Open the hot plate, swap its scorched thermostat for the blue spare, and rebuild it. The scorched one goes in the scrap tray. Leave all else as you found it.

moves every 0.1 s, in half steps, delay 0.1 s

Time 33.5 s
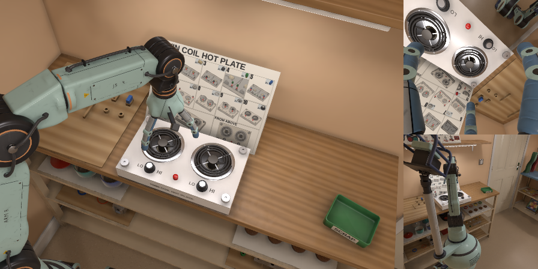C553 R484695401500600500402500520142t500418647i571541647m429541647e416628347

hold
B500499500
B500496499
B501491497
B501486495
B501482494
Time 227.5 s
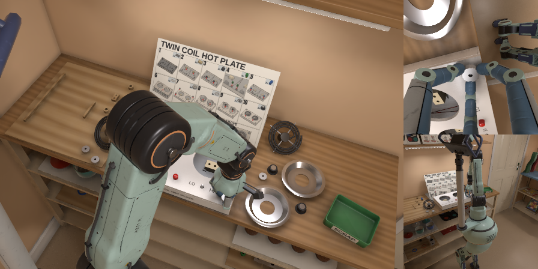C553 R528738372500600500409500458022t500481646i516509645m483509645e484610335

R500498500500510500500t500499500i501501500m499500500
R500500500500518500500t500497500i502502500m497501500
R500500500500532500500t500496500i503502500m497501500
R500500500500566500500
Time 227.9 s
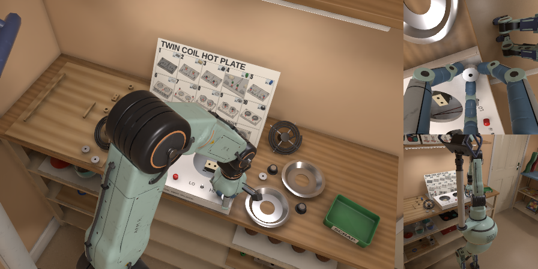C553 R528738372500600500405500468027t500478646i518510646m481511646e484610335

R500500500500598500500i502501500m498501500
R500500500500610500500t500498500i502501500m498502500
R500500500500614500500i502502500
R500500500501616502500i502502501m498501501
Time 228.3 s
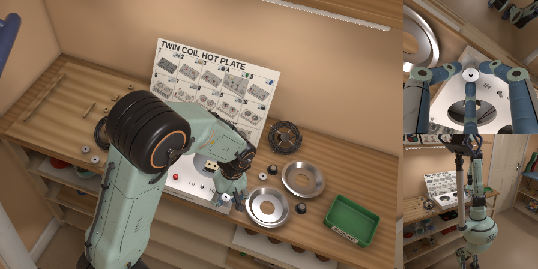C553 R528738372500600500408500539033t500475646i521512646m479512646e484610335

R500500500501616502500t500499501i502501501
R500500500500614500500
R500500500500612500500
R500500500500614500500
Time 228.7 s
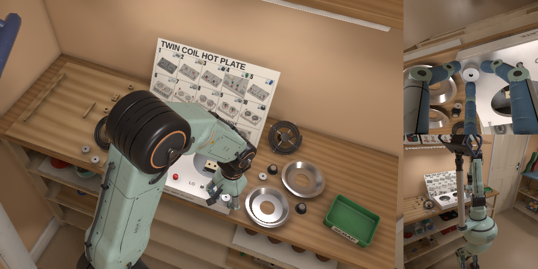C553 R528738372500600500471500596037t500474647i523513647m477513647e484610335

R500500500500616500500
R500500500501614502500
R500500500501614502500
R500500500500614500500
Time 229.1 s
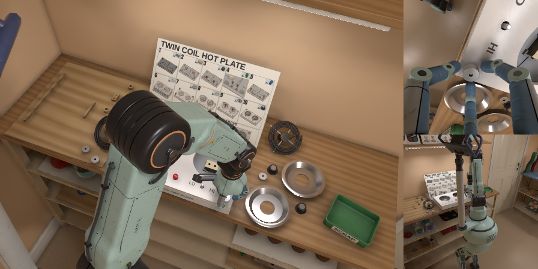C553 R528738372500600500554500584037t500474647i523513647m477513647e484610335

R500500500500614500500
R500500500500614500500
R500500500500614500500
R500500500500614500500
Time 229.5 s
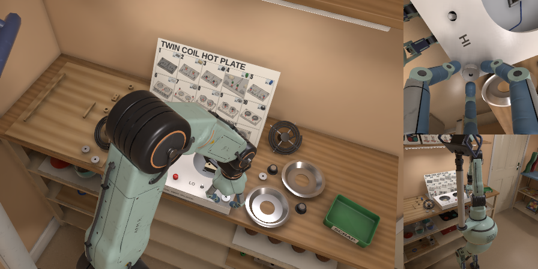C553 R528738372500600499599500513037t500474647i523513647m477513647e484610335

R500500500502614499500
R500500500502614499500
R500500500501614502500
R500500500501616502500
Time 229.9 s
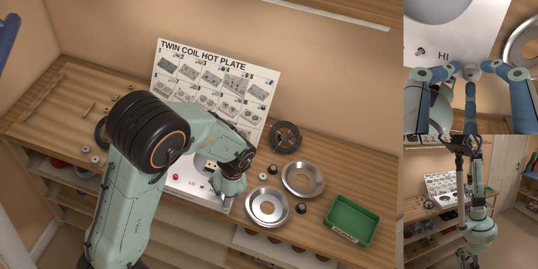C553 R528738372500600500574500433037t500474647i523513647m477513647e484610335

R500500500500614500500
R500500500500614500500
R500500500500614500500
R500500500500614500500
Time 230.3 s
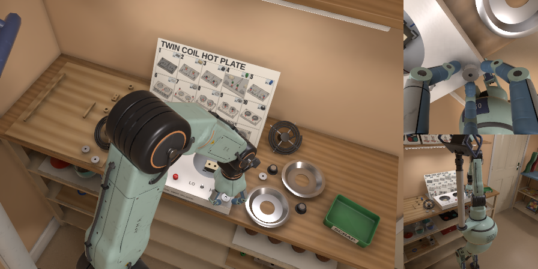C553 R528738372500600500497500400037t500474647i523513647m477513647e484610335

R500500500500606500500
R500500500500566500500
R500500500500524500500
hold
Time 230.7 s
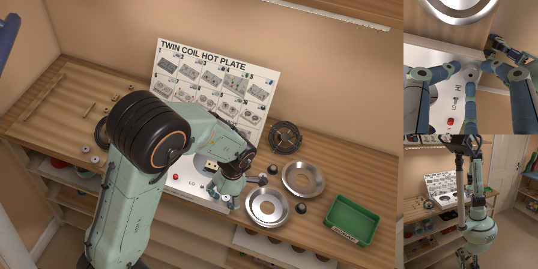C553 R528738372500600500439500421037t500474647i523513647m477513647e484610335

hold
R500500500500496500500t500507500i495497500m506497500
R500500500500492500500t500513500i489494500m511494500
R500500500500488500500m511494500
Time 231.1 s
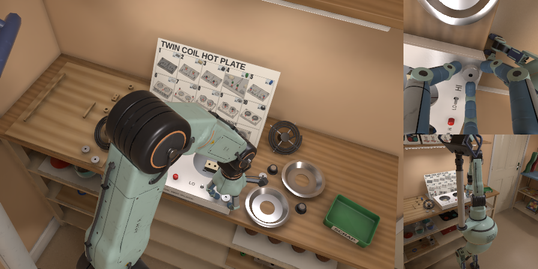C553 R528738372500600500441500420031t500477647i521512647m479512647e484610335

R500500500500478500500t500504498i495497498m506497498
R499500498500440500500t500509494i489493493m512493492
R499502498499404498500t500515490i482489487m520489486
R500500500499388498500t500516491m520489487
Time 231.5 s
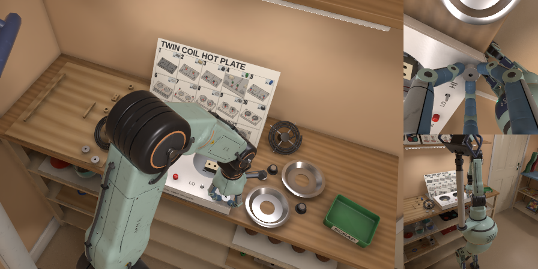C553 R528738372500600500470500405023t500481647i516509647m483509647e484610335

R500498500500384500500
R500498500500384500500m519490489
R500498500500386500500
R500498500500384500500
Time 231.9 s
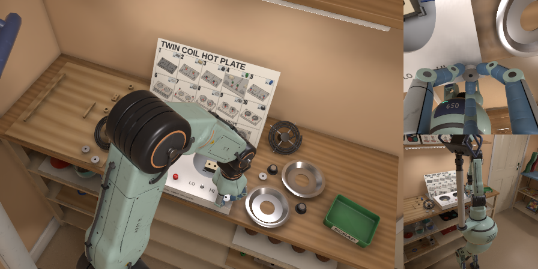C553 R528738372500600500554500416022t500481646i516509646m484509646e484610335

R500498500500384500500
R500498500499384498500
R500498500499384498500
R500498500500384500500
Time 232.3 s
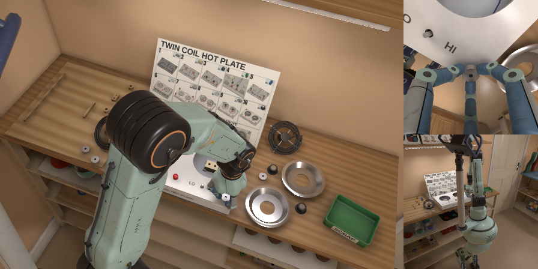C553 R528738372500600500599499488022t500482646i516509646m484509646e484610335

R500498500500386500500
R500498500500384500500
R500498500500384500500
R500498500499384498500
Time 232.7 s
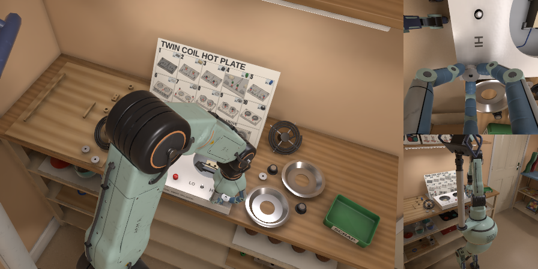C553 R528738372500600500573500569022t500482646i516509646m484509646e484610335

R500498500499384498500
R500498500499384498500
R500498500500386500500
R500498500498384501500
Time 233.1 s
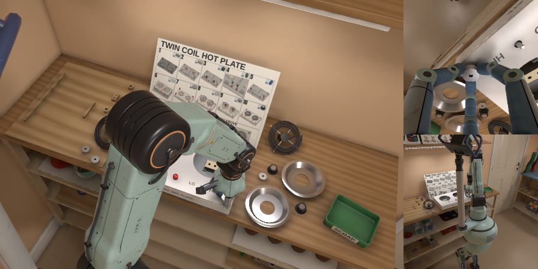C553 R528738372500600500494500600022t500482646i516509646m484509646e483610335

R500498500497384500500
R500498500499384498500t500515493i483489490m518488489
R500498500500386500500
R500498500500384500500
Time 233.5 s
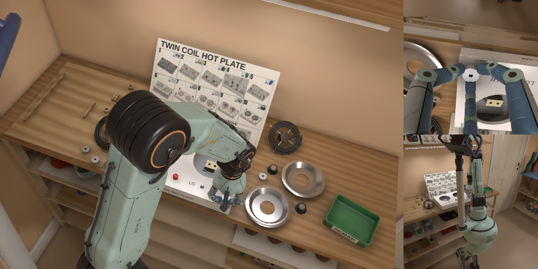C553 R528738372500600500420500560022t500482646i516509646m483509646e484610335

R500498500500382500500
R500498500500384500500
R500498500499392498500
R500498500499434498500
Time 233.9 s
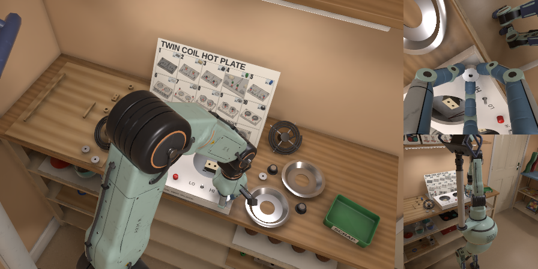C553 R528738372500600500403500477022t500481646i516509646m483509646e484610335

R500498500500476500500
Rt500513494i486490492m516491491
Rt500510496i489492494m513492493
Rt500508497i492494496m510494495
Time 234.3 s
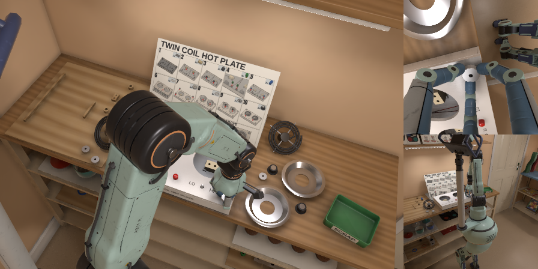C553 R528738372500600500409500458022t500481646i516509646m483509646e484610335

R500498500500506500500t500503499i497498499m503498499
R500498500500510500500t500499500i500501500m499500500
R500498500500518500500t500497500i502502500m497501500
R500500500500534500500t500495499i504503499m496502499
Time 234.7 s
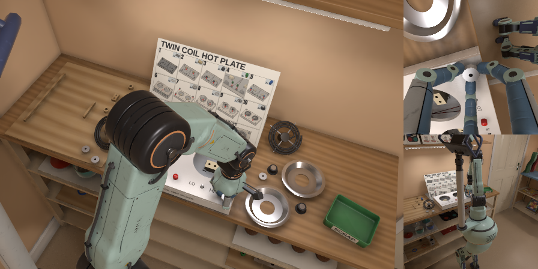C553 R528738372500600500407500463025t500480647i518510646m482510647e484610335

R500500500500566500500t500494500i505504500m495503500
R500500500500598500500t500496500i504503500
R500500500500612500500
R500500500501614502500m499501500
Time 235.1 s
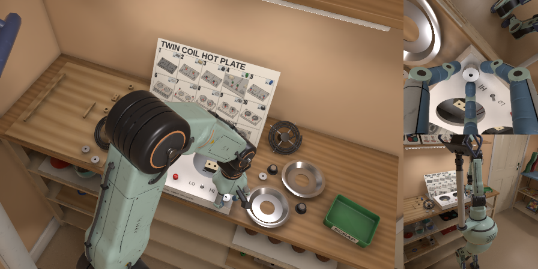C553 R528737372500600500402500519036t500474646i522513646m478513647e483610335

R500500500501614502500
R500500500500614500500
R500500500500614500500
R500500500500614500500
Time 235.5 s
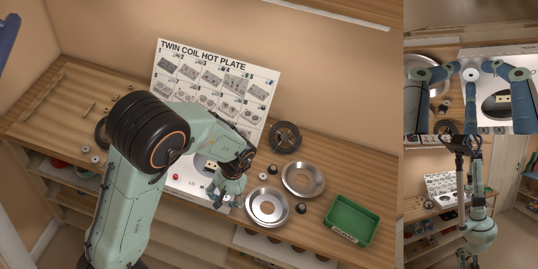C553 R528737372500600500451500587037t500474646i523514646m477513646e483610335

R500500500500614500500
R500500500501614502500
R500500500501614502500
R500500500500614500500
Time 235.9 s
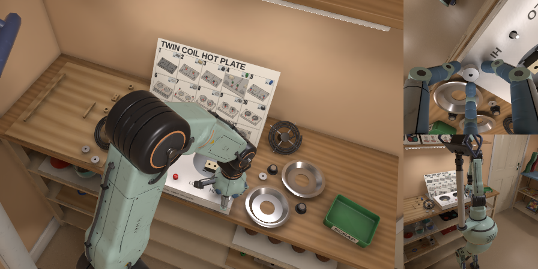C553 R528737372500600500535500594037t500474646i523514646m477513646e483610335

R500500500500614500500
R500500500502614499500
R500500500502614499500
R500500500501614502500
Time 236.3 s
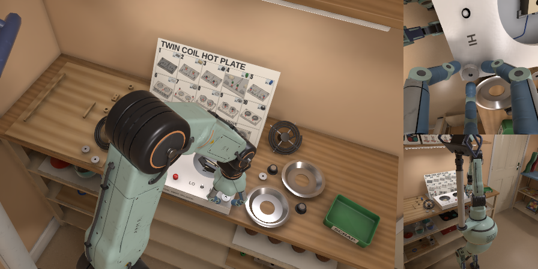C553 R528737372501600500594500534037t500474646i523514646m477513646e483610335

R500500500501614502500
R500500500500616500500
R500500500500614500500
R500500500500612500500
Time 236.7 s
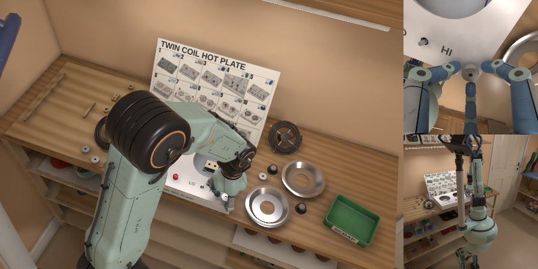C553 R528737372500600500587500450037t500474646i523514646m477513646e483610335

R500500500500614500500
R500500500502614499500
R500500500502616499500
R500500500501614502500
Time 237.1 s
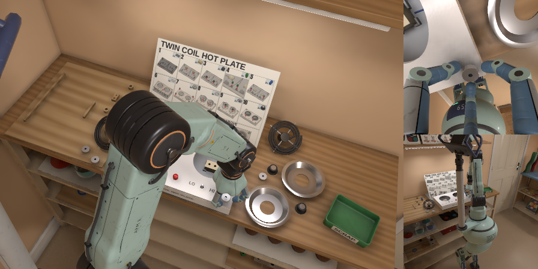C553 R528737372500600500518500402037t500474646i523514646m477513646e483610335

R500500500501614502500
R500500500500606500500
R500500500500564500500
R500500500500524500500
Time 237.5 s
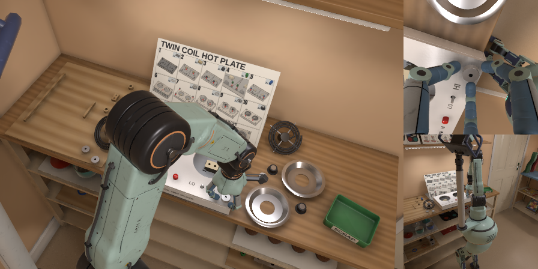C553 R528737372500600500443500418037t500474646i523514646m477513646e484610335

hold
hold
R500500500500496500500t500505500i496497500m505497500
R499500498500492500500t500512500i491494500m510494500
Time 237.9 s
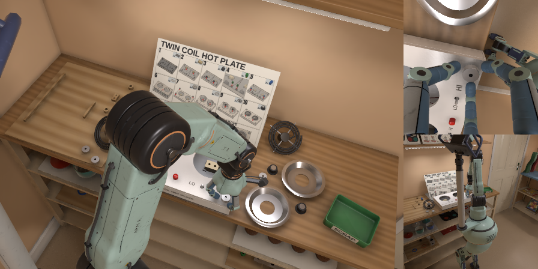C553 R528737372500600500439500421037t500474646i523513646m477513646e484610335

R499500498500486500500i491494500m510494500
R500498500500476500500t500505500i491495500m505497500
R500500500500440500500t500504498i497499499m505498498
R500502500499404498500t500510495i490494494m513493493
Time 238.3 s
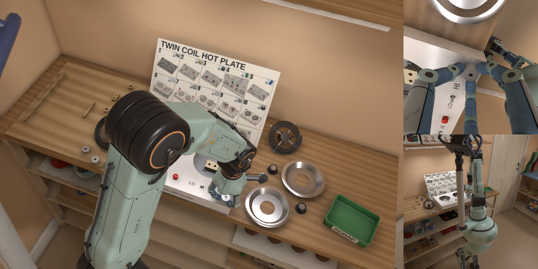C553 R528737372500600500453500412024t500480648i517510648m482510648e483609335

R498500501499388498500t500516492i484490489m519489488
R498500501500386500500t500518491i481488488m522488487
R499500498500384500500i481488488m521488487
R499498498500384500500
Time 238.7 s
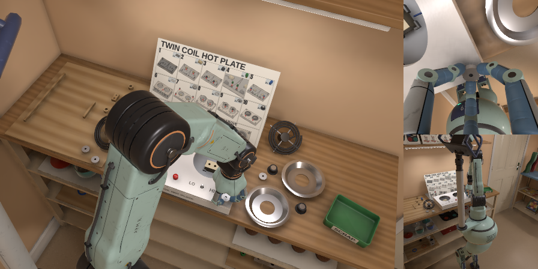C553 R528738372500600500534500406022t500482647i516510646m484510647e483610335

R500498500499384498500
R500498500499384498500
R500498500500384500500
R500498500498384501500
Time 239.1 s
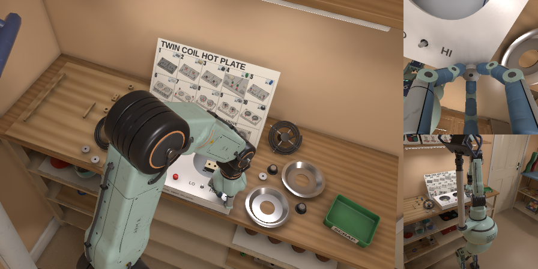C553 R528737372501600500594500466022t500482647i516509646m484510647e483609335

R500498500500384500500
R500498500500384500500
R500498500499384498500
R500500500499384498500
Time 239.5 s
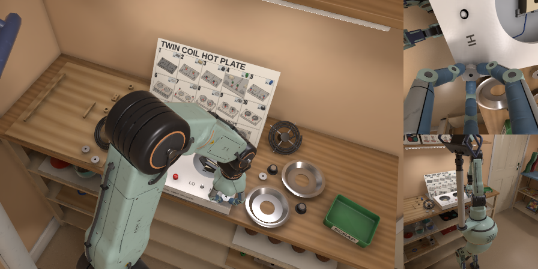C553 R528737372500600500586500551022t500482647i516509646m484510647e483610335

R500498500500384500500
R500498500500386500500
R500498500499384498500
R500498500499384498500
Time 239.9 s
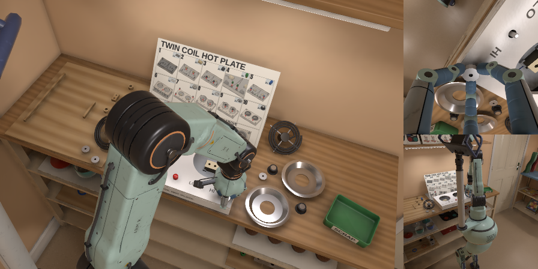C553 R528737372500600500516500599022t500482647i516509646m484510647e483610335

R500498500500384500500
R500498500500384500500
R500498500499384498500
R500498500499384498500m520487488
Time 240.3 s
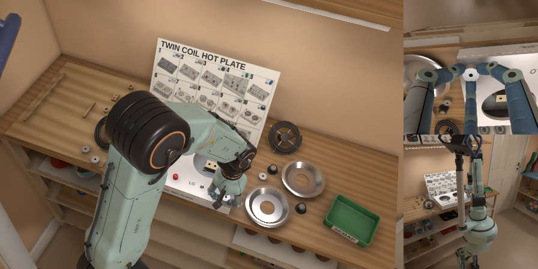C553 R528737372500600500434500575022t500482647i516509646m484510647e483610335

R500498500500384500500
R500498500500384500500
R500498500499384498500
R498498501499392498500
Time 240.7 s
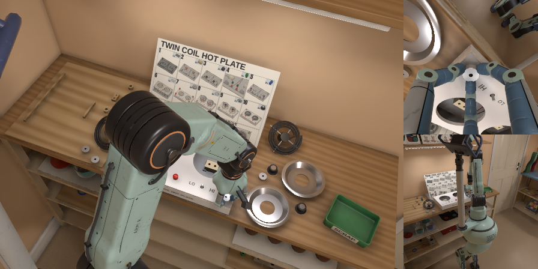C553 R528737372500600500400500497022t500482647i516509646m484509647e483610335

R500500500500432500500
hold
Rt500514494i484490491m517489490
R500498500500500500500
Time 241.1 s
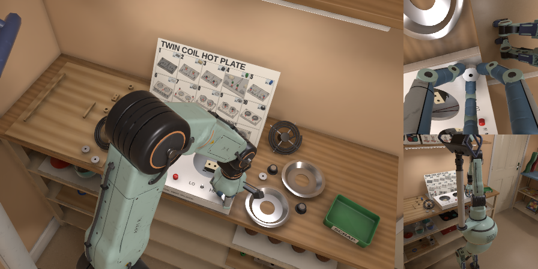C553 R528737372500600500409500458022t500482647i516509646m484509647e483610335

Rt500512495i487491493m514490492
Rt500509496i490494495m511493494
R500500500500504500500t500503498i496498498m504498498
R500500500500510500500t500499500i501501500m499501500
R498500501500520500500t500497500i502502500m497501500
R500500500500532500500t500495500i504502500m496502500
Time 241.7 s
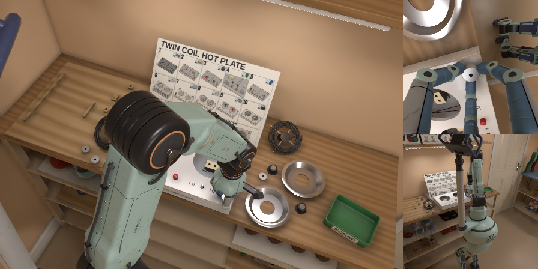C553 R528737372500600500408500461024t500480647i517510646m483510647e483610335

R499500498500562500500t500493500i506504500m494503500
R499500498500592500500i504503500m496502500
R500500500500604500500t500498500i502501500
R501500502501604502500
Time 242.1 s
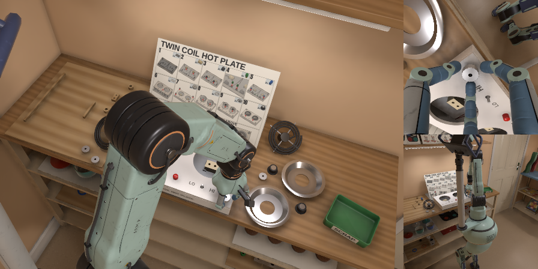C553 R528737371500600500400500506037t500474647i522513647m478513647e483609335

R500500500501606502500
R500500500500606500500
R500500500500606500500
R500500500500604500500
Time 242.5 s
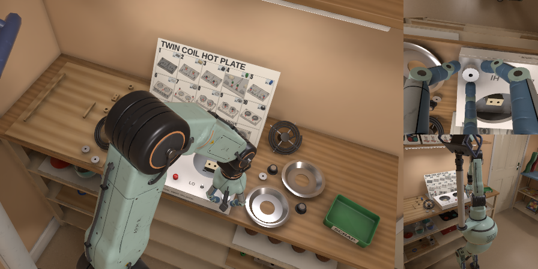C553 R528737372500600500435500576037t500474647i523513646m477513647e483609335

R500500500501606502500
R500500500501606502500
R500500500500606500500
R500500500500606500500
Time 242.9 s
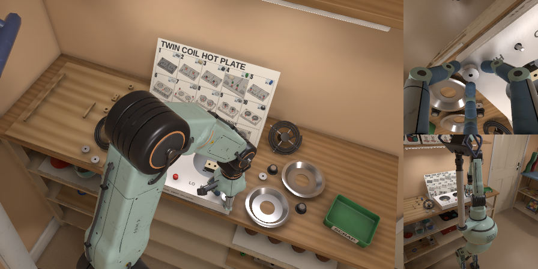C553 R528737372500600500509500600037t500474647i523513646m477513647e483609335

R500500500500606500500
R500500500500606500500
R500500500501606502500
R500500500503606500500
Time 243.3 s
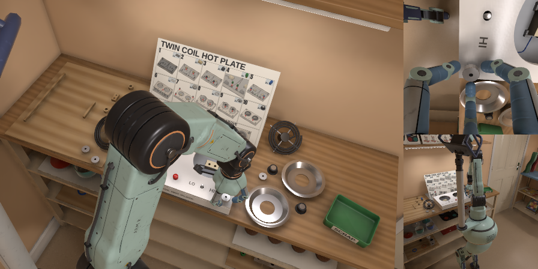C553 R528737372500600499578500562037t500474647i523513646m477513647e483610335

R500500500500606500500
R500500500500606500500
R500500500500604500500
R500500500500598500500
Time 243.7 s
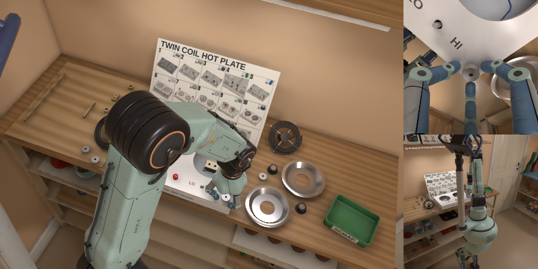C553 R528737372500600500599500487037t500474647i523513646m477513647e483610335

R500500500500562500500
hold
hold
R500500500502500499500
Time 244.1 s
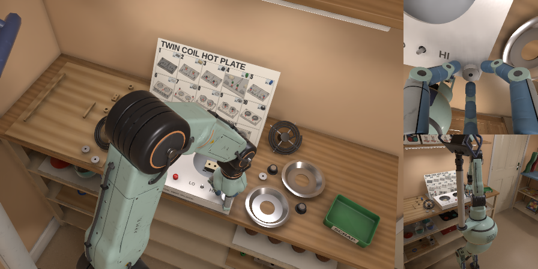C553 R528737372500600499583500444037t500474647i523513646m477513647e483610335

hold
R500500500500500500500
Rt500507500i495497500m506497500
R500500500500498500500t500513500i490494500m511494500
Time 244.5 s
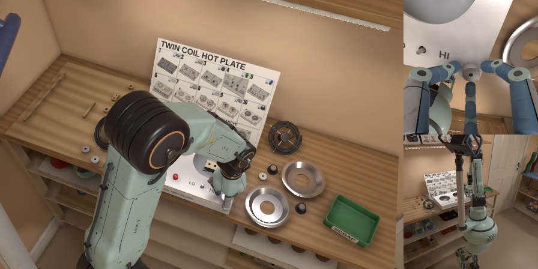C553 R528737372500600500582500443037t500474647i523513646m477513647e483609335

R500498500500494500500i490494500m511494500
R500498500500488500500t500503498i497498498m504498498
R500500500498478501500t500508495i491494494m510494493
R502502499498444501500t500514491i483490489m518490488
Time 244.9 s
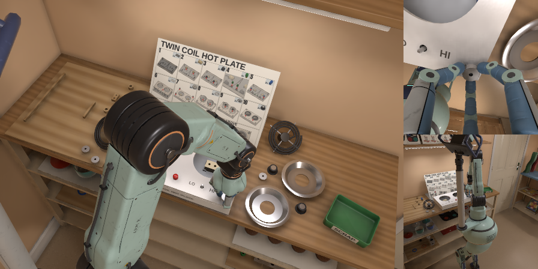C553 R528737372500600500585500447024t500481648i517510648m483510648e483609334

R500500500500410500500t500516492i481489489m519489488
R500498500502396499500
R500498500500392500500i483489490
R500498500500392500500
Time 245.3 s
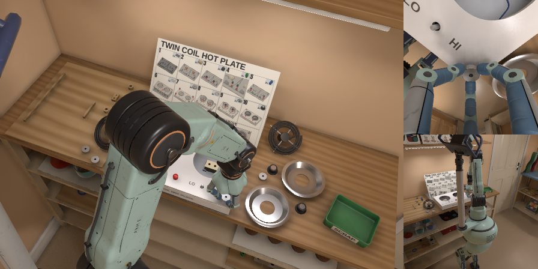C553 R528737372500600500600500503022t500481646i516510646m484509646e483610335

R500498500500394500500
R500496500500392500500
R500498500500392500500
R500498500500392500500
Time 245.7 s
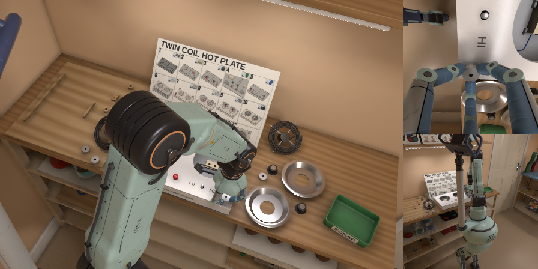C553 R528737372500600500567500575022t500481646i516510646m484509646e483610335

R500496500499392498500
R500498500499392498500
R500498500500392500500
R500498500500392500500
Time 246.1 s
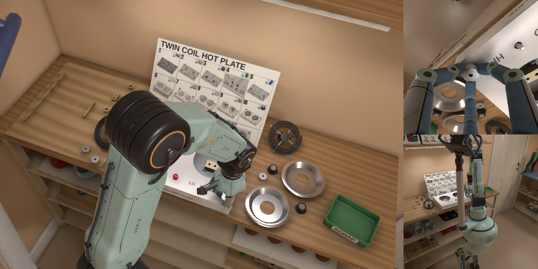C553 R528737372500600500491500600022t500481646i516510646m484509646e483610335

R500498500500394500500
R500500500500394500500
R500500500500394500500
R500500500500392500500
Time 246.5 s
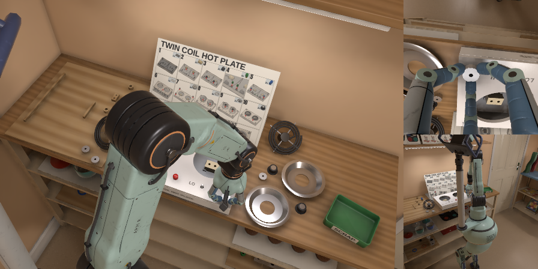C553 R528737372499600500421500562022t500481646i517509646m484509646e483610335

R500500500499392498500
R500500500500392497500
R500498500500398500500
R499494498500438500500
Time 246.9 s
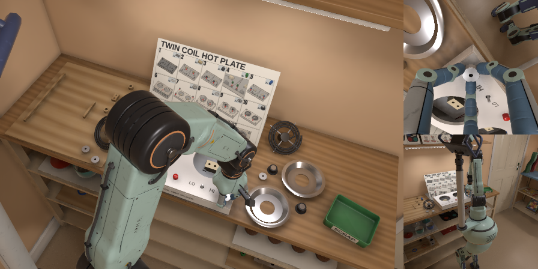C553 R528737372500600500401500485022t500481646i517509646m484509646e483610335

R500492500500480500500
hold
Rm517489490
hold
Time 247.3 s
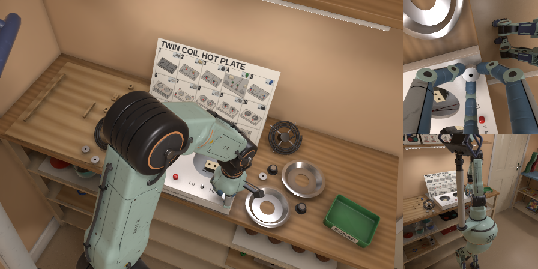C553 R528736372500600500409500458022t500481646i517509646m484509646e483609334

hold
R500488500
R502476499500504500500
R513464493500518500500
R531460488500534500500
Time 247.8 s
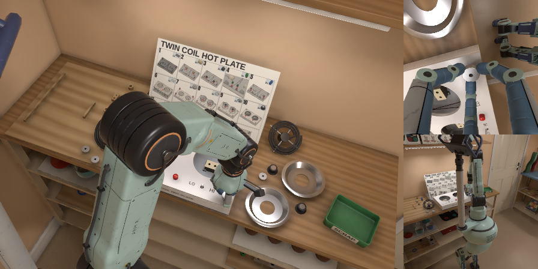C553 R528733372500600500409500460022t500481646i517509646m484509646e481608333

R561478475500548500500i482490489m516488490
R589504466500556500500
R604522459500560500500
R609530456500562500500
